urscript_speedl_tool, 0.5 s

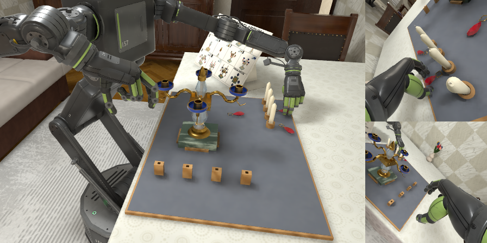R -108 318 556, 17 98 3, 97 -18 15, 70, tips 15 4 124, 24 89 125, 6 89 125, -10 40 66, -21 39 60. L 429 589 1010, 5 100 -1, 16 1 99, 34, tips 15 -22 124, 24 -73 125, 6 -70 125, -10 -40 66, -21 -39 60. Base. Camera 616, 1 54 84, 100 -1 0

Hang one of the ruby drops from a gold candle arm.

speedl(in_tool([0.000, 0.000, 0.000, 0.00, 0.00, 0.00]), a=5) # right
rq_move(69) # right
set_thumb([0.000, 0.000, 0.000]) # right
set_index([0.000, 0.000, 0.000]) # right
set_middle([0.000, 0.000, 0.000]) # right
set_ring([0.000, 0.000, 0.000]) # right
set_little([0.000, 0.000, 0.000]) # right
speedl(in_tool([0.000, -0.001, 0.000, -0.01, 0.00, 0.00]), a=5) # left
rq_move(207) # left
set_thumb([0.000, -0.011, 0.000]) # left
set_index([0.000, 0.010, 0.001]) # left
set_middle([0.000, 0.016, 0.000]) # left
set_ring([0.000, 0.000, 0.000]) # left
set_little([0.000, 0.000, 0.000]) # left
set_base([0.000, 0.000, 0.000])
